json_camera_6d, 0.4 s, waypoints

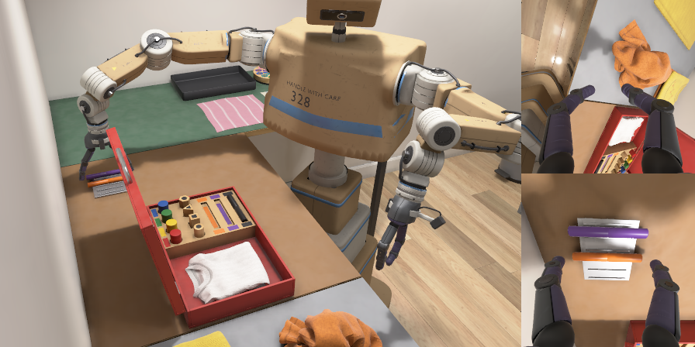R -476 -6 1556, -1 83 55, 93 -19 31, 126, tips 0 -75 146, 0 74 147. L 272 191 1094, -28 94 21, -57 1 -82, 40, tips 0 28 146, 0 -28 147. Base. Camera 905, 1 -83 -55
{"right": {"position": [-0.476, -0.006, 1.556], "rotation": [-0.364, -0.517, 0.775, 0.931, -0.194, 0.308], "gripper": 0.126, "thumb": [0.000, -0.075, 0.146], "index": [0.000, 0.074, 0.147]}, "left": {"position": [0.272, 0.191, 1.094], "rotation": [0.777, 0.345, -0.527, -0.566, 0.013, -0.824], "gripper": 0.040, "thumb": [0.000, 0.028, 0.146], "index": [0.000, -0.028, 0.147]}, "base": [0.000, 0.000, 0.000]}

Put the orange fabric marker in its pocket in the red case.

{"right": {"position": [-0.474, 0.016, 1.568], "rotation": [-0.362, -0.519, 0.774, 0.932, -0.189, 0.309], "gripper": 0.126, "thumb": [0.000, -0.074, 0.146], "index": [0.000, 0.074, 0.147]}, "left": {"position": [0.272, 0.191, 1.094], "rotation": [0.777, 0.345, -0.527, -0.565, 0.014, -0.825], "gripper": 0.040, "thumb": [0.000, 0.029, 0.146], "index": [0.000, -0.028, 0.147]}, "base": [0.000, 0.000, 0.000]}
